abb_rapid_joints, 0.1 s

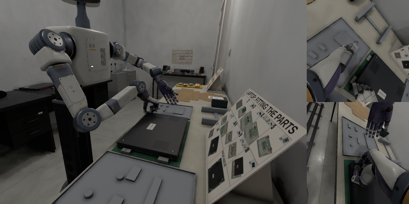R joints 27 5 -64 106 21 -74 11, 380 153 19, 2 2 -100, 49 87 3, 12, tips 19 28 107, 17 66 108, 6 45 70, -9 41 62, -21 41 56. L joints 6 77 -29 127 53 -43 129, 465 256 110, 30 -81 -50, -54 -58 61, 30, tips 56 -104 74, 27 -143 97, 4 -154 102, -18 -145 97, -40 -123 85. Torso joints 719. Base. Camera 688 -690 380, -31 90 -30, 94 33 3
T_ROB_R: MoveAbsJ [27.5,4.7,-63.7,105.6,21.0,-74.0,11.2], vmax, fine, tool0;
T_ROB_R: g_MoveTo 12.3;
T_ROB_R: Set_thumb [19.3,28.3,106.7];
T_ROB_R: Set_index [17.4,65.8,107.8];
T_ROB_R: Set_middle [6.3,45.5,69.5];
T_ROB_R: Set_ring [-9.5,40.8,61.9];
T_ROB_R: Set_little [-21.4,40.9,55.9];
T_ROB_L: MoveAbsJ [6.2,77.5,-28.7,126.9,52.6,-42.6,128.7], vmax, fine, tool0;
T_ROB_L: g_MoveTo 29.5;
T_ROB_L: Set_thumb [55.9,-104.0,74.1];
T_ROB_L: Set_index [26.8,-143.4,97.1];
T_ROB_L: Set_middle [4.3,-153.7,101.7];
T_ROB_L: Set_ring [-17.7,-145.0,97.4];
T_ROB_L: Set_little [-39.7,-122.9,85.3];
Set_torso [718.7];
Set_base [0.0,0.0,0.0];

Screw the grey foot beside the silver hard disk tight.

T_ROB_R: MoveAbsJ [27.5,4.6,-63.8,105.6,21.0,-74.0,11.2], vmax, fine, tool0;
T_ROB_R: g_MoveTo 14.4;
T_ROB_R: Set_thumb [13.3,27.3,106.7];
T_ROB_R: Set_index [23.4,66.8,107.8];
T_ROB_R: Set_middle [6.3,45.4,69.6];
T_ROB_R: Set_ring [-9.5,40.8,62.0];
T_ROB_R: Set_little [-21.3,40.9,56.0];
T_ROB_L: MoveAbsJ [6.2,77.4,-28.7,126.9,52.7,-42.7,128.7], vmax, fine, tool0;
T_ROB_L: Set_thumb [56.7,-104.0,73.8];
T_ROB_L: Set_index [26.9,-143.4,97.2];
T_ROB_L: Set_middle [4.3,-152.8,102.6];
T_ROB_L: Set_ring [-17.6,-144.7,97.7];
T_ROB_L: Set_little [-39.7,-122.5,85.3];
Set_base [0.0,-0.1,0.0];
